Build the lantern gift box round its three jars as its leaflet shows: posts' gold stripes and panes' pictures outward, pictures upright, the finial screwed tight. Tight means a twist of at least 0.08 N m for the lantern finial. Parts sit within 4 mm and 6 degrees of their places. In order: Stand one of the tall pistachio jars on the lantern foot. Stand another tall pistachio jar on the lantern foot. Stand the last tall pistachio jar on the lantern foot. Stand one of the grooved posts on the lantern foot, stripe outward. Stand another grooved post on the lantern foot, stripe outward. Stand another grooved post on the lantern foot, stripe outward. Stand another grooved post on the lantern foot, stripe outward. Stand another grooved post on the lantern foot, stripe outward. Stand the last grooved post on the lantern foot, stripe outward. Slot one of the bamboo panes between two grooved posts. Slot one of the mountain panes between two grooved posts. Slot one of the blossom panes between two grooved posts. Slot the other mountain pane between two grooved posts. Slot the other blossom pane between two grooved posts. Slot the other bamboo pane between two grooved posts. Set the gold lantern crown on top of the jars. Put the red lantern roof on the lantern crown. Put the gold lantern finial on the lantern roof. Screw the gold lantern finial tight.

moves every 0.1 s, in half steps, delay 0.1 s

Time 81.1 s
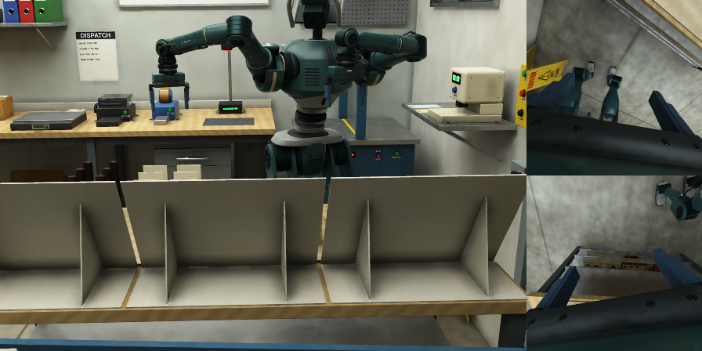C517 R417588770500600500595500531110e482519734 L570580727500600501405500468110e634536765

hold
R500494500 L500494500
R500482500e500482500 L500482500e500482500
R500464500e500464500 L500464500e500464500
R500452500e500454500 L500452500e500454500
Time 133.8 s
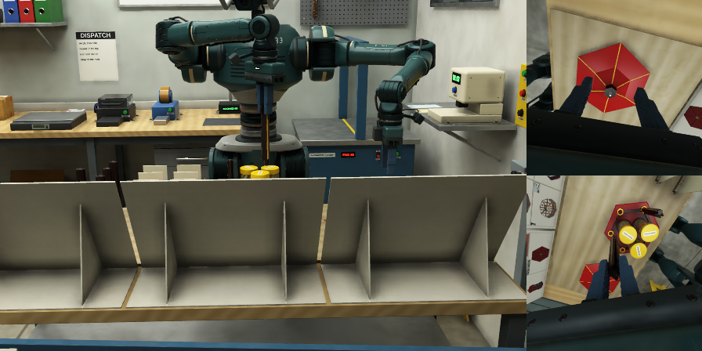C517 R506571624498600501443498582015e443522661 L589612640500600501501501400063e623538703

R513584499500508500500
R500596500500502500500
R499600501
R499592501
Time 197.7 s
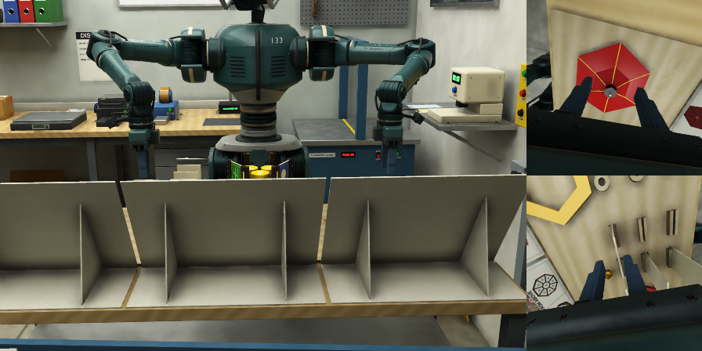C517 R421609625500600501498499600028e385527684 L589612640500600501501501400063e623537703

hold
R500518500
R499534501
R499542501
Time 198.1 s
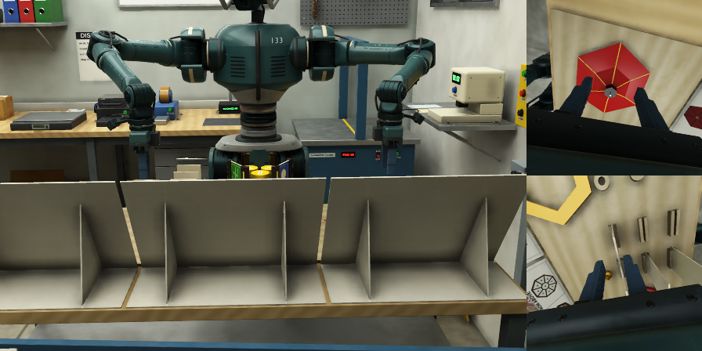C517 R421613625500600501498499600028e385529683 L589612640500600501501501400063e623537703

R500536500
R500520500
R500506500
hold
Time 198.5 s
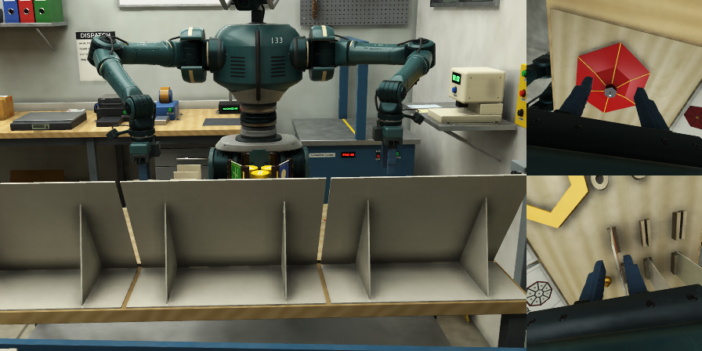C517 R421618625500600501498499600028e386531682 L589612640500600501501501400063e623537703

hold
R500500500501500501472
hold
hold
hold
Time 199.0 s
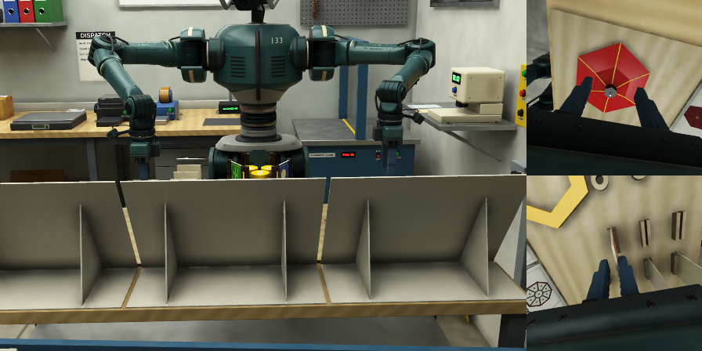C517 R421618625499600502498498600006e386531682 L589612640500600501501501400063e623537703

hold
hold
R500484500
R500454500
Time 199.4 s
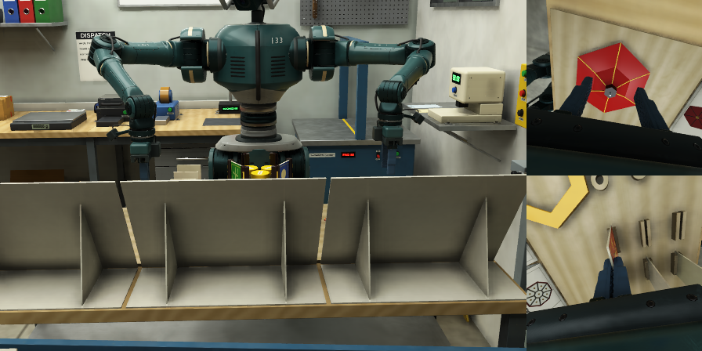C517 R421617625499600502498498600002e386531682 L589612640500600501501501400063e623537703

R500420500
R500396500
R503382500500498500500
R508380500500492500500e499450517
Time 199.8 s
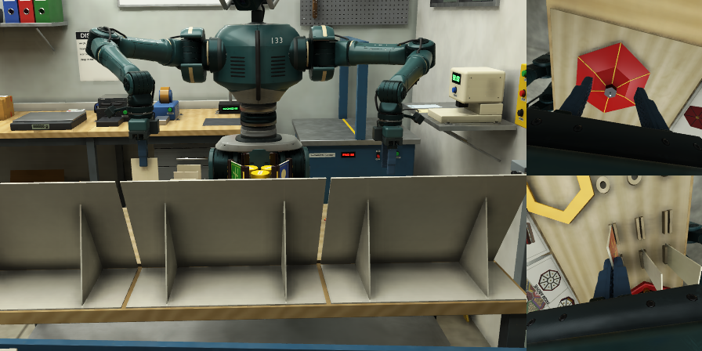C517 R421599624499600501497499600002e384525685 L589612640500600501501501400063e623537703

R518388499500480500500
R533404500500464500500
R545428499500448500500
R558456499500432500500
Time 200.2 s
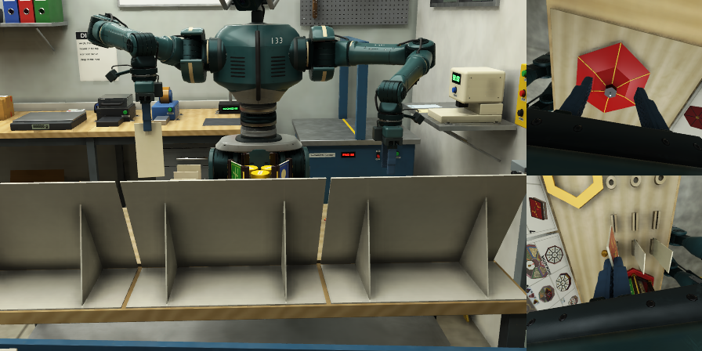C517 R427575624499600500472499596002e386515686 L589612640500600501501501400063e623537703

R568478501500422500500
R576486501500412500500
R582488501500406500500
R585490501500404500500e546492467
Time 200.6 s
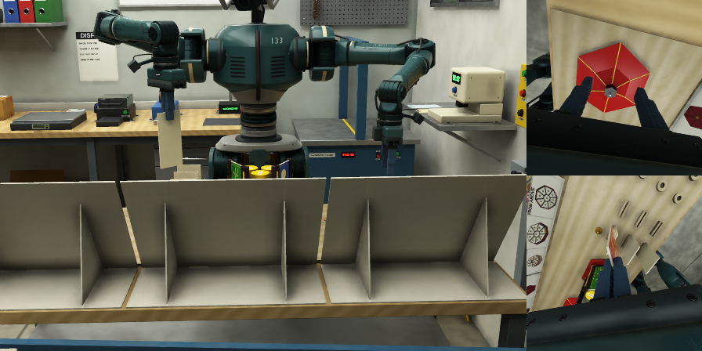C517 R443571624499600500420499560002e394514680 L589612640500600501501501400063e623537703

R584490500500404500500e550490468
R584488500499402499500
R582488501501404499500
R582488501500406500500
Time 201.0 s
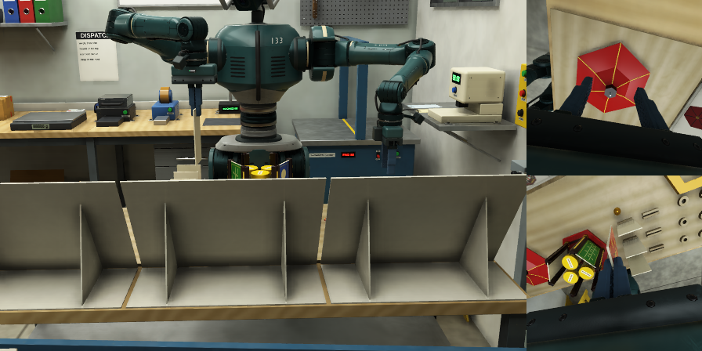C517 R461568624499600501400499492002e405513673 L589612640500600501501501400063e623537703

R582490501500404500500
R583490503500402500500
R582492501500404500500
R582494501499404499500
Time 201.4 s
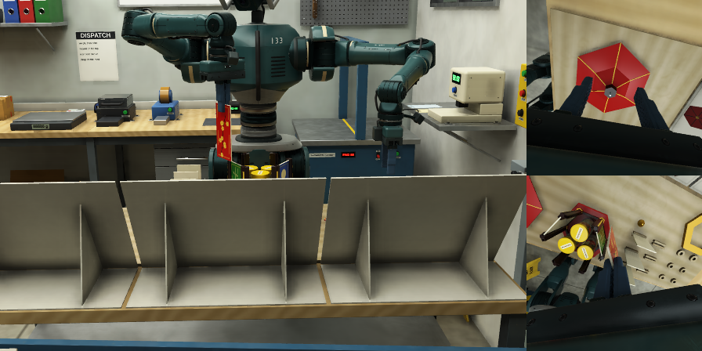C517 R477566624499600501425500434002e415513668 L589612640500600501501501400063e623537703

R579498501500406500500e567504482
R576502501500410500500e570502485
R565510500500426500500
R545520499499448499500
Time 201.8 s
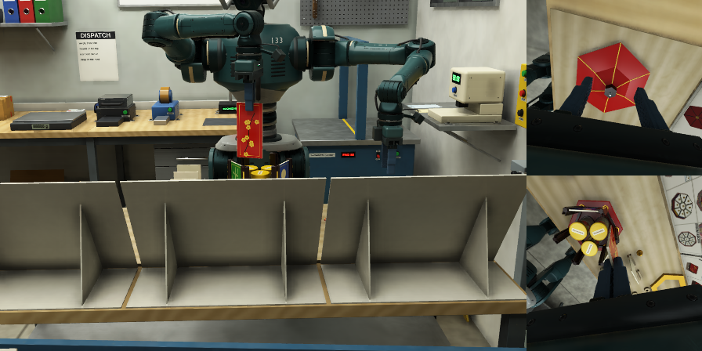C517 R496567624498600501488500401002e432515663 L589612640500600501501501400063e623537703

R524520500499470499500
R508510500500488500500
hold
hold
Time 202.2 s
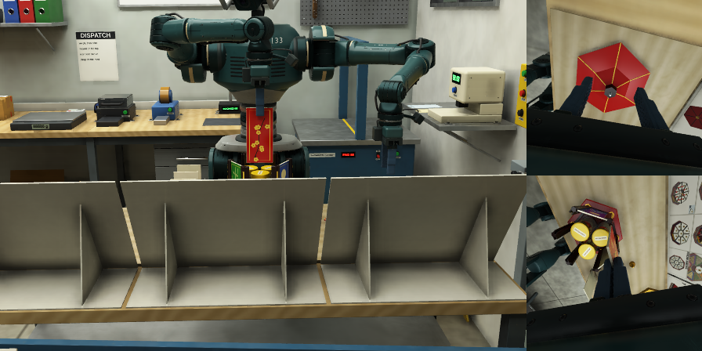C517 R499569624499600500502500400002e435517662 L589612640500600501501501400063e623537703

hold
R499506501
R499512501501502499500
R499518501
R500518500
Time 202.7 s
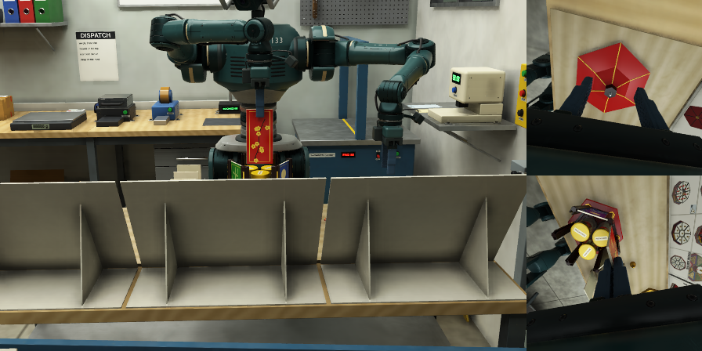C517 R499571625499600501501501400002e434518662 L589612640500600501501501400063e623537703

R500512500
hold
hold
hold
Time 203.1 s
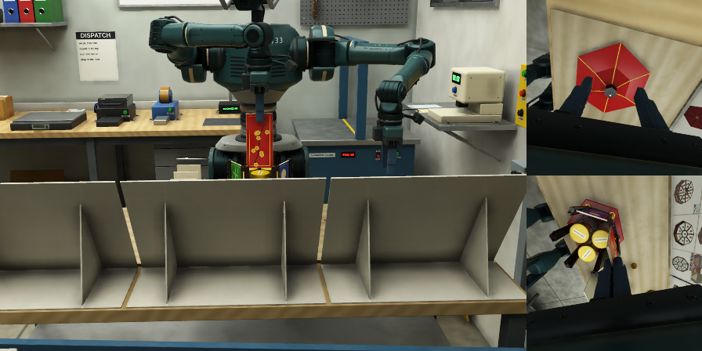C517 R499573625499600501501501400002e434519662 L589612640500600501501501400063e623537703

R500530500
R500562500
R500580500
R500584500
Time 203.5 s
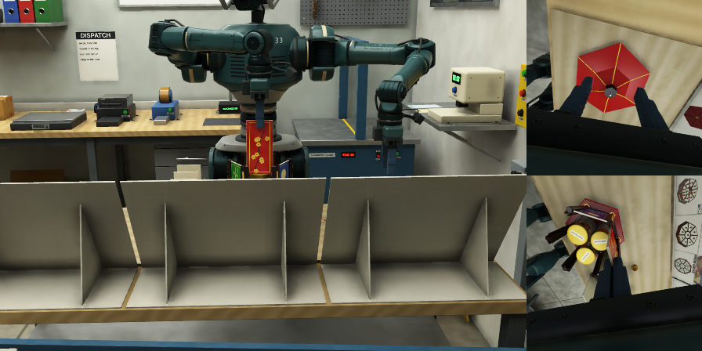C517 R499580625499600501501501400002e434522661 L589612640500600501501501400063e623537703

R500588500
R500588500
R500580500
R500566500
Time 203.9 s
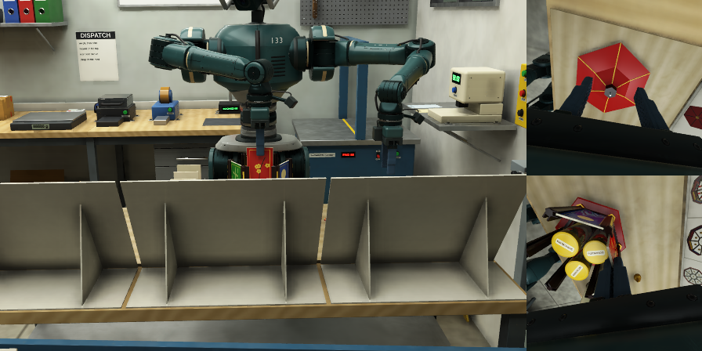C517 R499601625499600501501501400002e434534660 L589612640500600501501501400063e623537703

R500546500
R500528500
R500514500
hold
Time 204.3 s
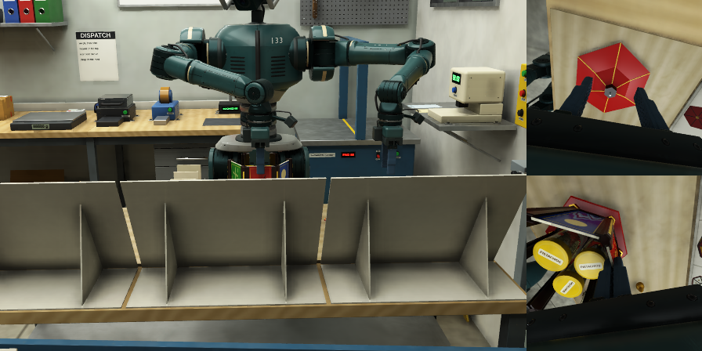C517 R499609625499600501501501400002e435537660 L589612640500600501501501400063e623537703

hold
R499504501500500500526
hold
hold
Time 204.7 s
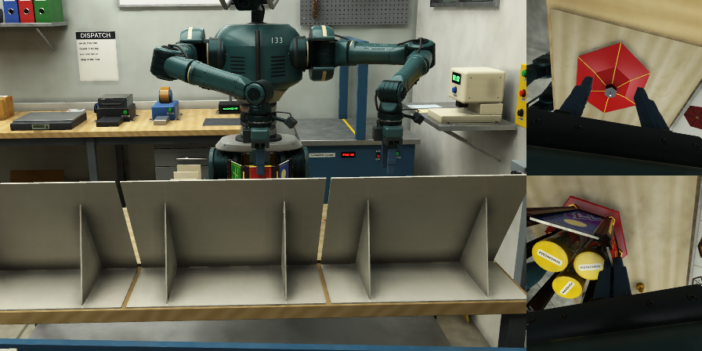C517 R498610625499600501501501400011e435538660 L589612640500600501501501400063e623537703

hold
hold
hold
R501496499
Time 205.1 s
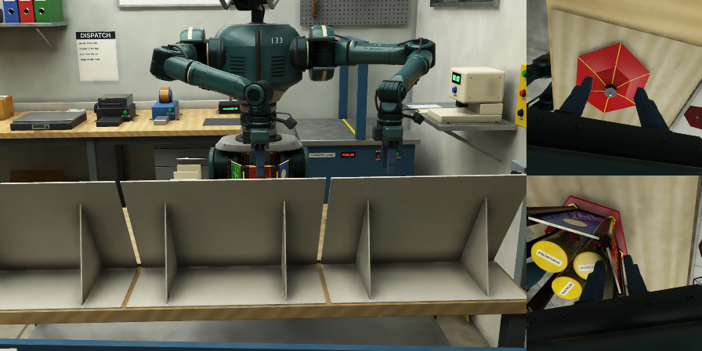C517 R498610625499600501501501400028e435538660 L589612640500600501501501400063e623537703

R501470499
R500444500
R492438500
R482448501
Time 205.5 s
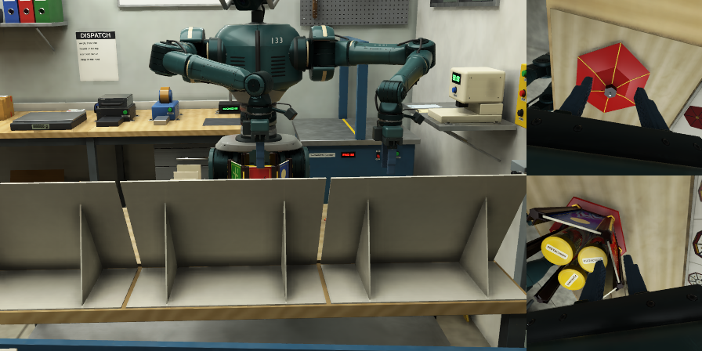C517 R498600625499600501501501400028e433533660 L589612640500600501501501400063e623537703

R459466499
R431484498
R404504498
R388520499e413498523
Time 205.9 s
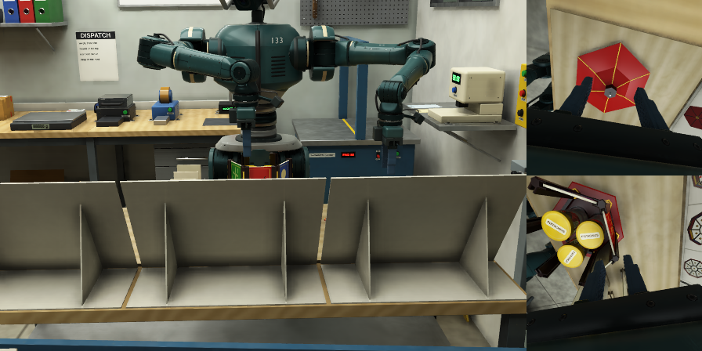C517 R484596625500600501501501400028e421530662 L589612640500600501501501400063e623537703

R385532499500502500500
R388536499
R390542500
R394540499
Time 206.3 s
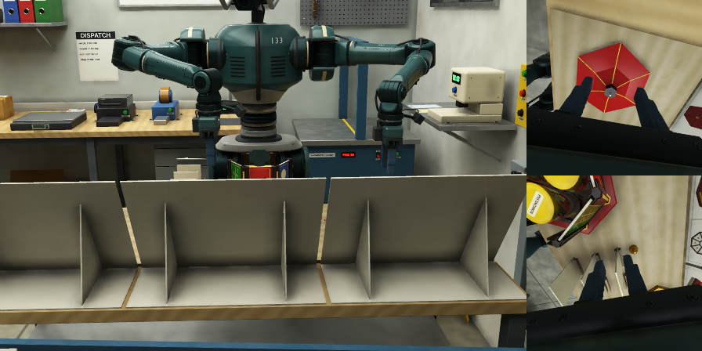C517 R463603625500600500500500400028e406531667 L589612640500600501501501400063e623537703

R415532499
R441524500
R467512500
hold
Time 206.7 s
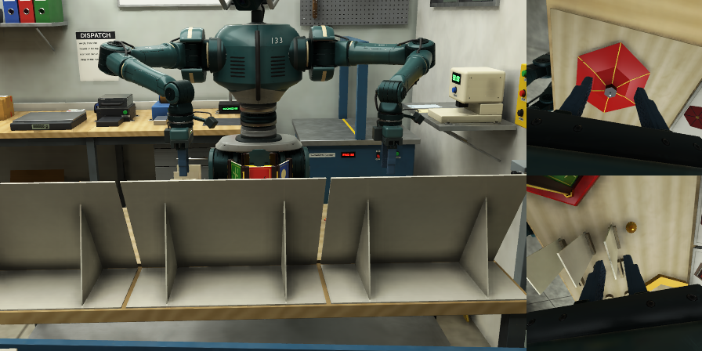C517 R446609625500600501501501400028e394535675 L589612640500600501501501400063e623537703

hold
hold
hold
R503518500500498500500
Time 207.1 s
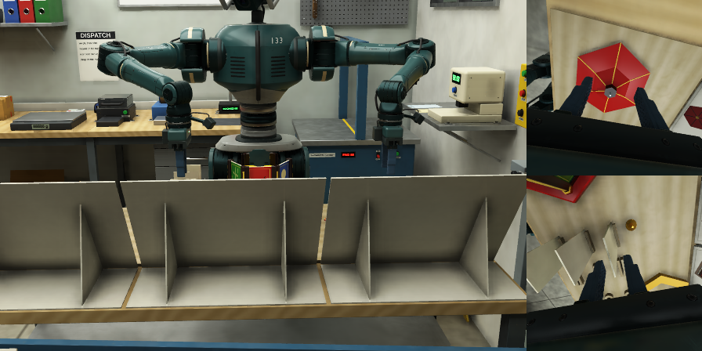C517 R446609625500600501500501400028e394535675 L589612640500600501501501400063e623537703

R503536500500496500500
R500542500
R500534500
R500522500
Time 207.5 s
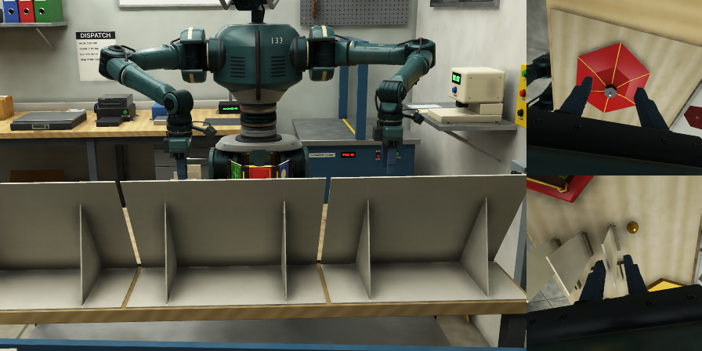C517 R446617625500600501502501400028e395539674 L589612640500600501501501400063e623537703

R500508500499500501500
hold
hold
R500500500500500500472
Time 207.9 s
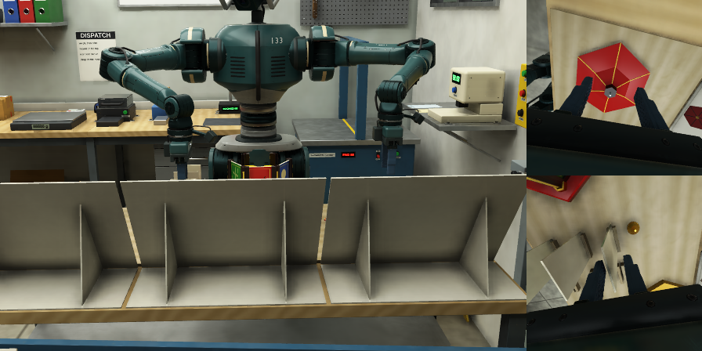C517 R446618625499600500502500400028e395539674 L589612640500600501501501400063e623537703

hold
hold
hold
hold
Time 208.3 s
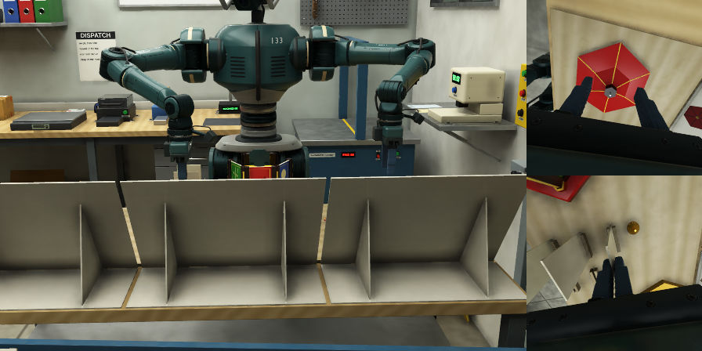C517 R446618625499600500502500400003e395539674 L589612640500600501501501400063e623537703

hold
R500494500
R500466500
R501434499
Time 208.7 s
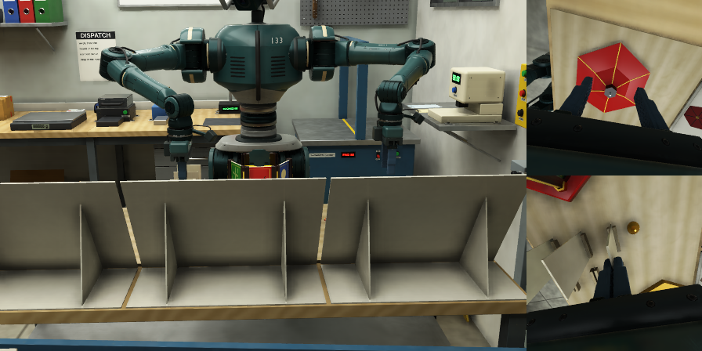C517 R446617625499600501502501400002e395539674 L589612640500600501501501400063e623537703

R501404499e491454508
R501384501e494446508
R508378506501492501500e500442508
R519380515501484501500
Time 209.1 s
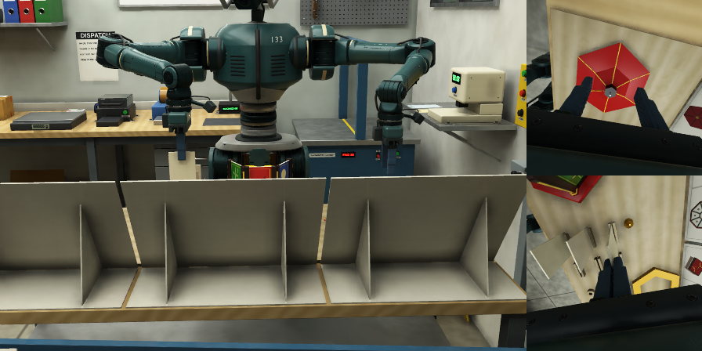C517 R447592625499600500504500400002e393527676 L589612640500600501501501400063e623537703

R537392526500472500500
R551408538500458500500
R567430550501444501500
R582446561501434501500
